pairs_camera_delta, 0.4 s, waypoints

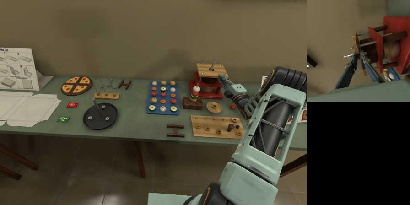R 423 -156 877, -18 -72 67, -1 68 73, 11. Base. Head 4 46. Camera 706, 0 -69 -72

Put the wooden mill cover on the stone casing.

position x=+0 y=+4 z=+4 rotation rx=+0.6 ry=-0.5 rz=-0.1 grip=-11 | base forward=+0 left=+0 turn_left=+0.0
